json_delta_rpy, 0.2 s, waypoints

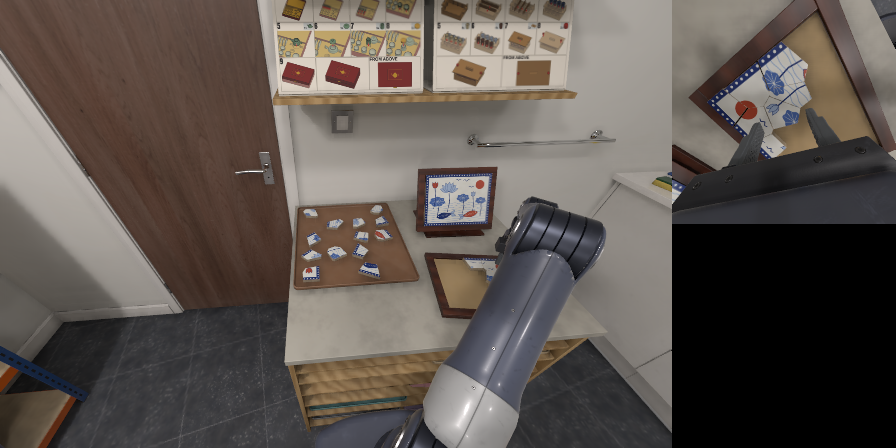R 486 -422 888, 0 0 -100, -88 47 1, 63. Base. Camera 26 144 1492, 77 -7 -63, -10 -100 0

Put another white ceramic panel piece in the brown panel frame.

{"arm": {"position": {"x": 0.8, "y": 0.4, "z": 2.2}, "rotation": {"roll": 0.0, "pitch": 0.0, "yaw": 0.5}, "grip": 0.60}, "base": {"forward": 0.0, "left": 0.2, "turn_left": 0.0}}
